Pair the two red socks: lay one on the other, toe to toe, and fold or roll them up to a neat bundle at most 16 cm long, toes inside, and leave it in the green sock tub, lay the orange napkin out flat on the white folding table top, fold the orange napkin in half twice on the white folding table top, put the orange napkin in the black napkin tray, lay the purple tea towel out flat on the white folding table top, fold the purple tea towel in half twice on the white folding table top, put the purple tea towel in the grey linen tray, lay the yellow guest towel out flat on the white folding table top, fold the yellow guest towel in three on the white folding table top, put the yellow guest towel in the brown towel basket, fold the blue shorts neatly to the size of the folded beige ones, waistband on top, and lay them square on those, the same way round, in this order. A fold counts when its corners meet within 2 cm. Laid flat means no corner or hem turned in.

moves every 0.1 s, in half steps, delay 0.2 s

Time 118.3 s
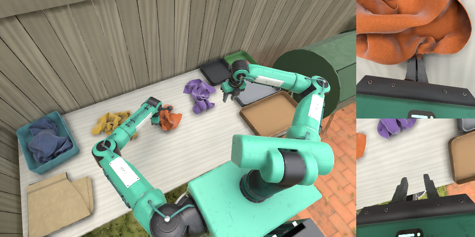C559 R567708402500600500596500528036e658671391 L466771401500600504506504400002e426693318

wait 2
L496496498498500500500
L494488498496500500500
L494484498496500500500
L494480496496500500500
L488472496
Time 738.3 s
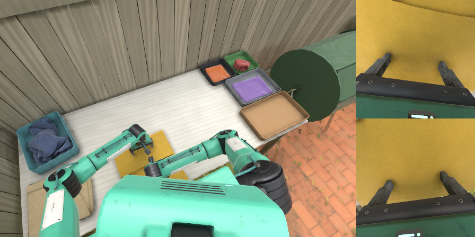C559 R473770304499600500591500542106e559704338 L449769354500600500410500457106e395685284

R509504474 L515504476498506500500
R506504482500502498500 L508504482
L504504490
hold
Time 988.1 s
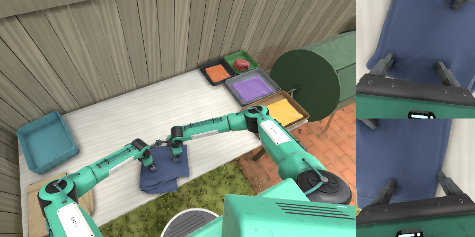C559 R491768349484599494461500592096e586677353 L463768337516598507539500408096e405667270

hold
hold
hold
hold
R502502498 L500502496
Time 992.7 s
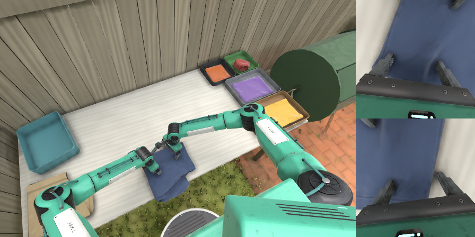C559 R488769352487599488433500574096e580675354 L466768331513598511567499426096e403670266

R475500543502496502500 L475500541500494502500e516496520
R485500526 L485498526
R496498508
hold
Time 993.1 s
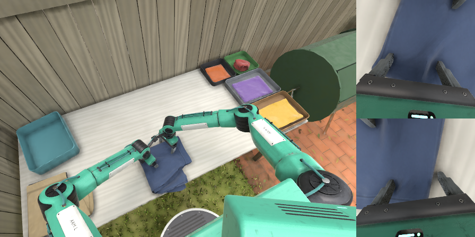C559 R483769362488598488431500572096e573675353 L461768340513599511569499428096e405669269

L498500500
R500500500 L498500504
R494500514 L492502516
R485498528500498500500 L487502530502498500500
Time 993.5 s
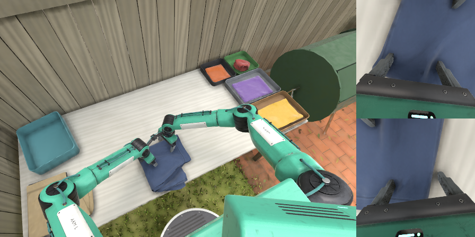C559 R482768363487598488431499572096e572675352 L461768341513599511569499428096e405669269

R481500532500492500500 L487502530502492500500
R481500528500484500500 L492502520500484500500
R482500518500476500500 L498500504500476500500
R480498510502470500500 L504500490502470502500
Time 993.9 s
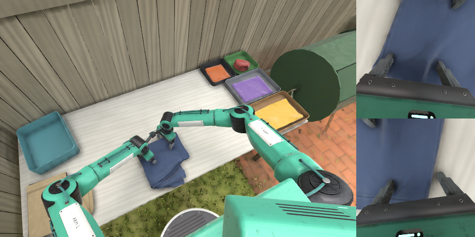C559 R479769368488598488429500570096e568675351 L459768346513598512571499430096e407670271

R480498504502468500500 L506500482502466502500
R480498502502468500500 L508500480500466500500e498504496
R480500498502468500500 L510502480500466500500
R478498498500468502500 L512502482500466500500
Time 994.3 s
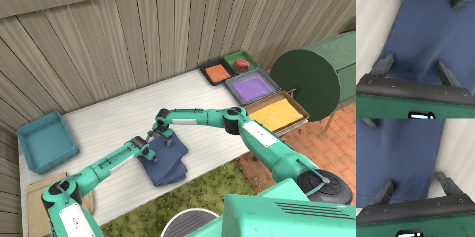C559 R475769371491598485416500554096e560676349 L459768345509598515584500445096e407670269

R480498496500468502500e452496481 L514502482500466500500
R480498494502466500500e452494481 L516502480500466500500
R480498492502466500500 L516502480500466500500
R482500488500468500500 L516502480500466500500
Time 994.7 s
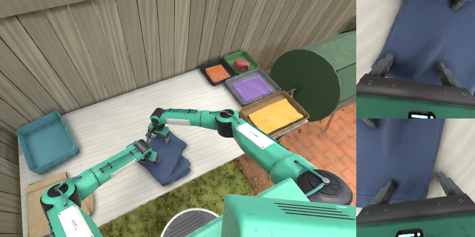C559 R471769370494598483405500533096e552675346 L461768342506598517594500467096e406672268

R482498488500468500500 L516502480500466500500
R482498486502468502500 L518500482500466500500
R484498484502468502500 L516500482498466500500e508512500
R484498482500466500500 L518502480498466500500e510512500
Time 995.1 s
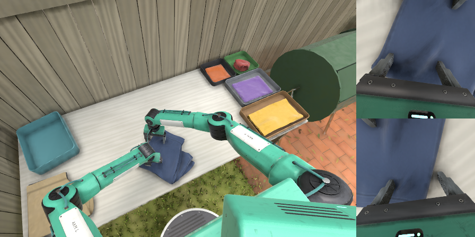C559 R466769368499598482400500508096e544675342 L464768338502598518600500491096e406675266

R484498480500466500500 L518502482500466500500e510516498
R484498478500468502500 L518500482500466500500
R487498476500468500500 L520500480500466500500
R487498474502468500500 L520502480500468500500
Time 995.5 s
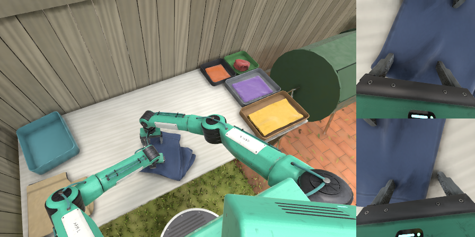C559 R462769365503598483401500484096e537675338 L467768335497598517599500516096e408677266

R487498468502468502500 L520502482500466500500
R489498468500468502500 L522502482500466500500
R491500466500468500500 L522502480500466500500
R493500464500468500500 L520500480500466500500e514516502
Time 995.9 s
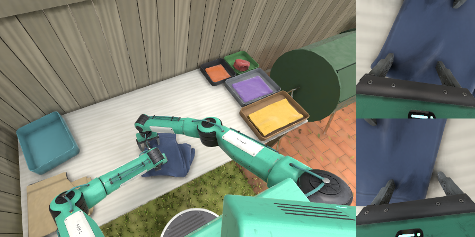C559 R459769360507599484408500461096e534675335 L470768332493598516592500539096e410681264

R493498462500468500500 L518502480498466500500
R495496464500470500500e486496492 L518502484498470500500
R497498476500480502500e490494494 L514500488500480500500
Re492498494
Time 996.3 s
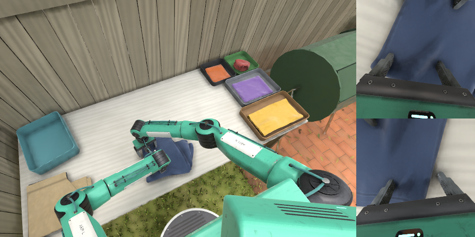C559 R456769352510599486420500440096e531675334 L474768328490598514580500560096e412685264

hold
hold
hold
R512496482500496500500 L514502482500496500500
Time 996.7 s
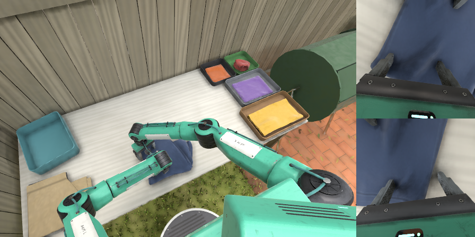C559 R455769350511599487426500433096e531674333 L476768327488598513575500567096e413686264

R523496464500492500500 L527502469500492500500
R531498453500490500500 L537500459500488500500
R533498447498490500500 L541500453498488500500
R535498443498490500500 L543502449498490500500
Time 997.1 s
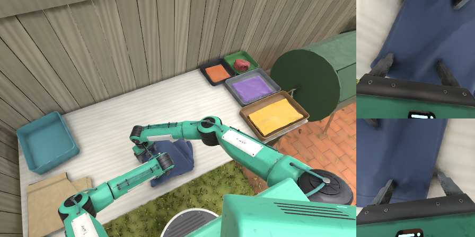C559 R458769345512599488428500430096e534674336 L479768323488598513572500569096e414688263

R537500445500492500500 L541502447500492500500e512520494
R535500445e528500519 L539502445e510516494
R531500449e522498512 L535502449
R521500468498500500500 L523502468
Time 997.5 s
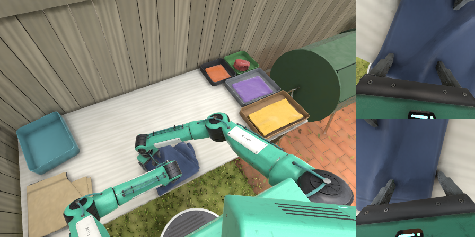C559 R465769333512599489433500426096e542675341 L487768313487598512567499574096e416692261

L510502486
hold
hold
R500472500
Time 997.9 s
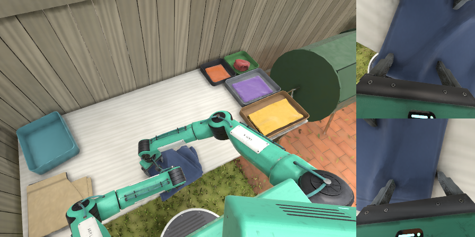C559 R468769328512599489433500426096e546675343 L491768308487598512567500574096e417694259

R500448504500502500497
R514448518500514500500
R529462531500528500495
R537468539500534500500
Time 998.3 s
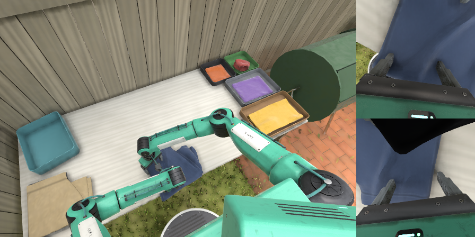C559 R468762329512599488432500427093e546672345 L491768308487598512567500574096e418694259

R537468539498534500496
R535468539500534500500e547480525
R533470537500534500496e544480523
R535476531502534500500
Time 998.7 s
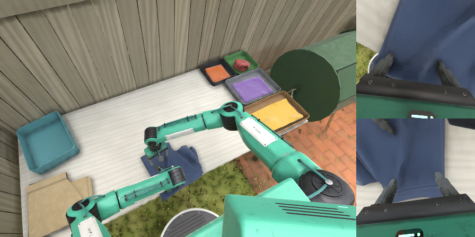C559 R476756337509598485416500445085e556669351 L491768308487598512567500574096e417694259

R538486519502532500496
R538490515502530500500
R538492513502530500496
R538492513504530500500
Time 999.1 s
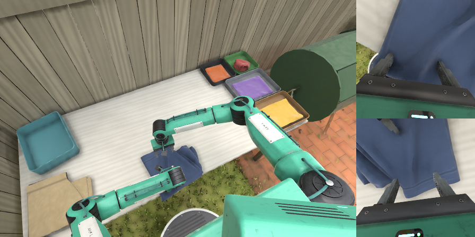C559 R483751343505599485405500468077e567666356 L491768308487598512567500574096e417694259

R536492511504530500496
R536490511504532500500
R536490513502532500495
R536492513502530500500
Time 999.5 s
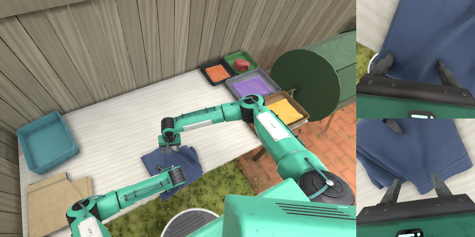C559 R491750346502599487401500490069e577665358 L491768308487598512567500574096e417694259

R536492513504530500496e538490505
R536490515504530500500
R538490517504532500497
R540494511502532500500
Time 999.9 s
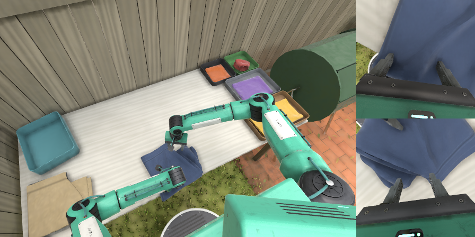C559 R498748349498599489401500513060e586664359 L491768308487598512567500574096e417694259

R542496507504530498497
R540498505504530496500
R540498503504530496496
R540500503504530498500
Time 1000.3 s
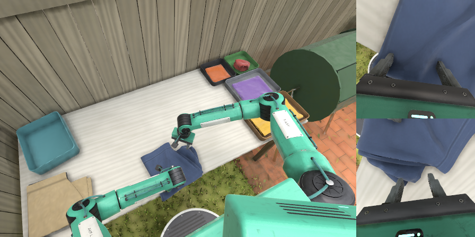C559 R507747352497600492407500536054e596662359 L491768308487598512567500574096e417694259

R540498503504532498497
R540498503504532496500
R540498503504530496497
R542498503504530498500e532492497
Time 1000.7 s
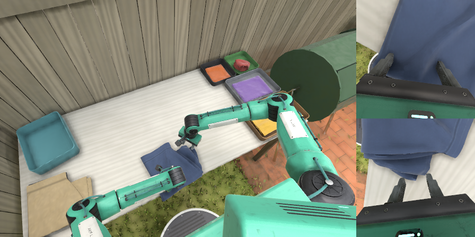C559 R515747353497600496417500556047e604662358 L491768308487598512567500574096e417694259

R542498503504530498496e532492495
R542498503504532496500
R540498501502530496500
R524498501502518498500
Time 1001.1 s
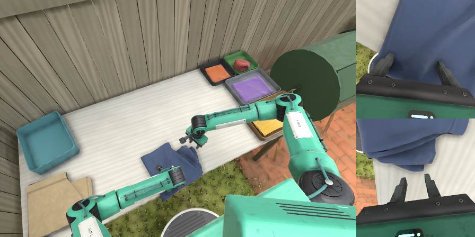C559 R524747354499600499432500574040e612661356 L491768308487598512567500574096e417694259

hold
R500498498
hold
R498500492498500502500
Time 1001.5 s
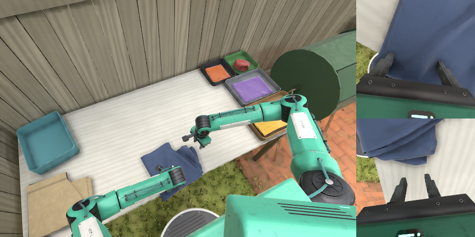C559 R529747355500600501441499581040e616661355 L491768308487598512567500574096e418694259

R487512470494504510500
R475526445488508518500
R467534431486508522500
R466534429485508524500
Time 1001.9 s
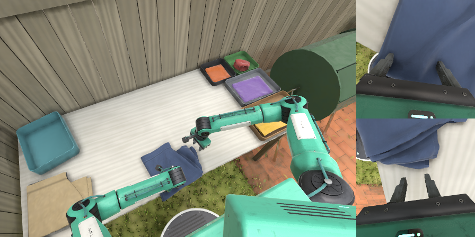C559 R527749351495600497443499582040e617662355 L491768308487598512567500574096e418694259

R467532431488510522500
R471532437490510518500
R473532441490510518500
R475532445492508516500
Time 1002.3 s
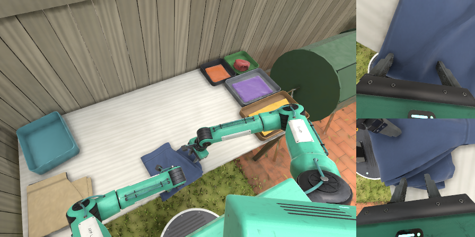C559 R520757336479597488449499586040e618670351 L491768308487598512567500574096e418694259

R483534462494504510500e492526490
R492536480498502504500e488518496
R498528494
R502516496
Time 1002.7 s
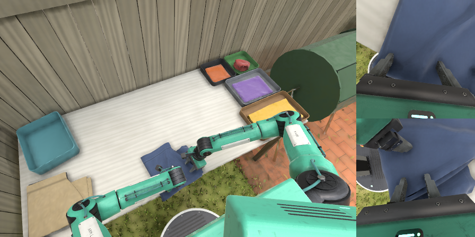C559 R515764327470594484453500588040e618678347 L491768308487598512567500574096e417694259

R506506494500504500500 L504502496500504500500
R510502490500508500500 L506502494500508500500
R514502488500510500500 L508502494500508500500
R516500488500510500500 L508502494500510500500
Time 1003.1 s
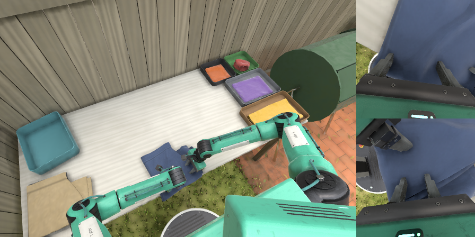C559 R516767326469594485455500589040e617680346 L491768307487598512568500573096e418694260

R516500486500508500500 L508500494498510500500
R514500488500508498500 L508500494498510500500
R508502492500506498500
hold
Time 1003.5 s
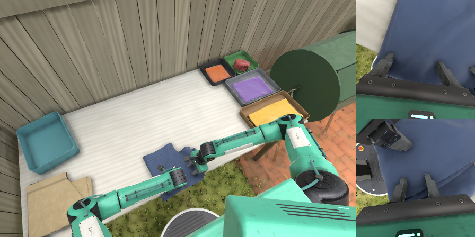C559 R519767324468594487461500592040e621680344 L493768307488598512573500569096e418694260

R502500496
hold
R502496498500500500504 L500498496
R504476500 L500476496
R506456502500500498506 L498454498500504500497
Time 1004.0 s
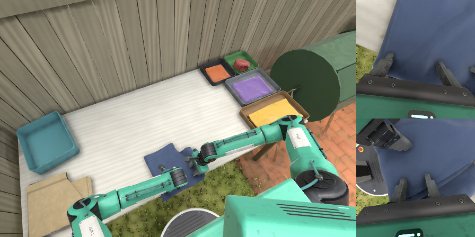C559 R519767324468594487462500593040e622681344 L493768307488598513574500567096e418694261

R508460504 L494456500500514498496
R508472504502498498500 L490470502498524498500e478466512
R508482506502498498500 L486480502496530498500
R506482506500498496504 L488482504494532500500
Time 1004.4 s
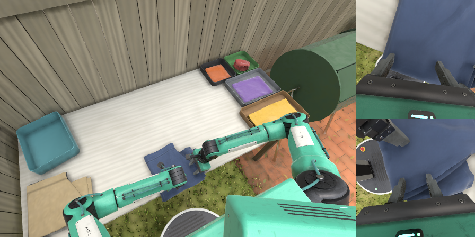C559 R521760325469594488462500593046e624678345 L492761306490599513579500562092e415691261

R508482504 L490482502494532498500
R508482504502498498500 L490480500496532498497
R508484504502498496500 L488480498496532498500
R508482502502498496504 L488482500496532498500
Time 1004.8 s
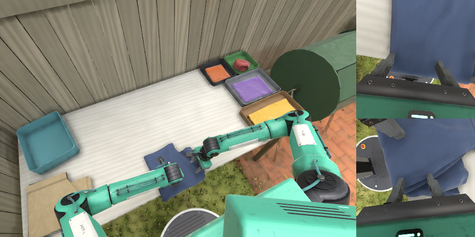C559 R523757326471595488461500592050e625675346 L490757308494599511591501542089e411685263

R508482504 L488482502496532498500
R508482506502500498500 L488482502496532498496e484466510
R508482504502498496500 L488480502494532498500
R506482502502498496504 L490480500494532500500
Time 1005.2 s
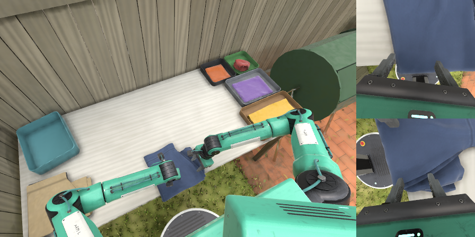C559 R524753327473596489460500592054e627672346 L488753308498600509598500519085e407679264

R504486500504498498500 L492486496498530504500
R502492498508500500500 L494490494500530506496
R500494496510500502500 L496494492500530508500
R500492494510498502503 L496494492502530510500
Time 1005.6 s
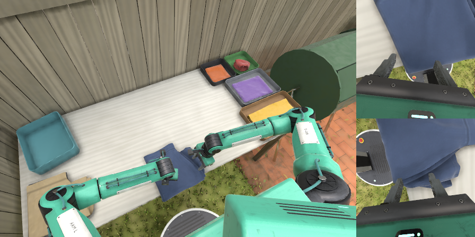C559 R526750328475596491459498591058e627670347 L485750308499600507600502495081e405673266

R500492494510498500500 L496494494502530510500
R500494494510500500500 L496494492500530508496
R498494492510498502500 L496494492500530508500e504478518
R498494494510498502504 L496492494502530510500
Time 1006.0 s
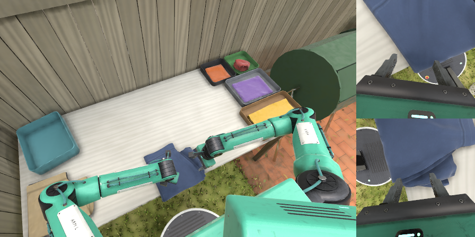C559 R526749328474597498458491590061e628671347 L485749307494599508596508473077e405669268

R500492494510498500500 L496492494502530510500
R500492494510500500500 L494492494500530508495
R498492494510500502500 L494492492500530508500
R500494494512498502500 L496494492502530510500
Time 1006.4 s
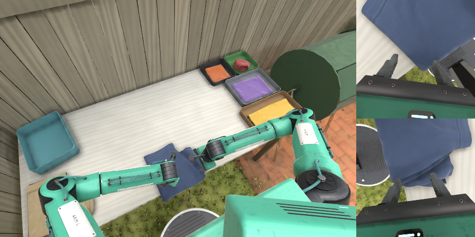C559 R526748327473596504457484589065e628672346 L484748306489599511587515452072e406665272

R502498490516500504500 L500498488506526516500
R502502486520500506505 L502502486512520520500
R504504482522500508500e502518488 L506504484514518522500
R504504484524500509500 L504504482513518524503
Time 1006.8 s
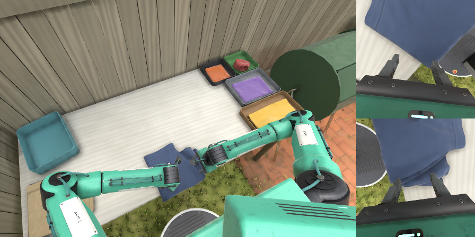C559 R526747326471595514458474587065e628673345 L483747304483597516573524436072e407662275

R502502482524502509497 L504502482513518524500
R502502482522502510500 L504502482513518524494e539504531
R504502482522500510500 L506504482513520524500
R504502484522500508500 L506502484514518522500
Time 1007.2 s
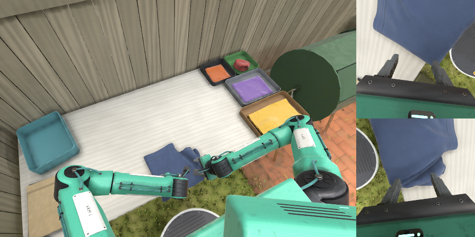C559 R526748322465589530461457581067e629678342 L484748301469590529558542431073e414664280

R502502488 L504502488508512514500e508540488
R500500494506502502500 Le479566450
R498498498502500500504 Le472576429
Le478576425
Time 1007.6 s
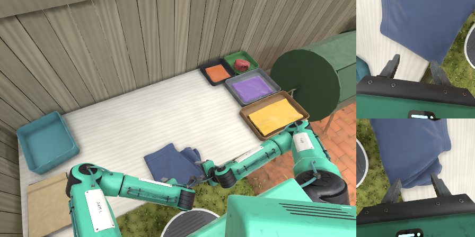C559 R527749320460583540463446576067e630683338 L486749299462584539544554428069e421668284

R500498498500500500497 L500500498502500500500e486574426
Le492570428
L500498498e498568426
Le504566426
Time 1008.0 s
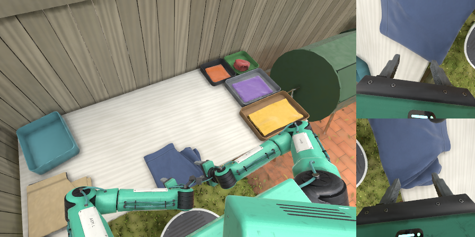C559 R527749320460582540463446575071e630683338 L485749299462584539545554428069e416685268

Le512562426
Le518560426
R500500498 Le524558426
Le530556427
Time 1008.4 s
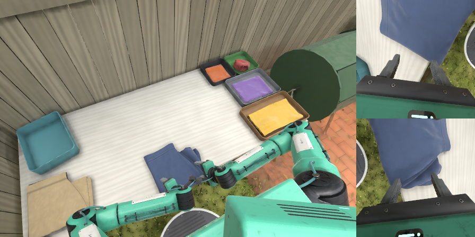C559 R527749320460582540463446575068e630684338 L485749299462584539545554428069e417699253

Le534552429
Le540548429
Le546546429
Le552542431
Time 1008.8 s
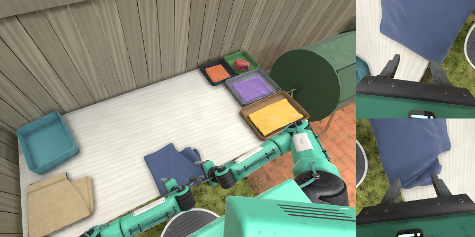C559 R527749320460582540463446575068e630684338 L485749299462584539545554428069e423711237

Le556540431
Le561536433
Le567534435
Le571530438
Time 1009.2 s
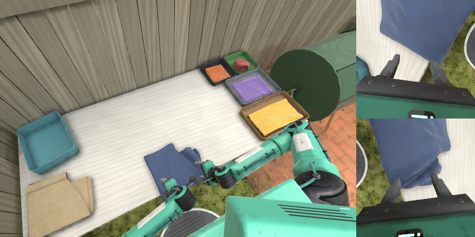C559 R527749320460582540463446575068e630683338 L485749299462584539545554428069e434720222

Le579526438
Le583520440
Le589516444
Le593512446
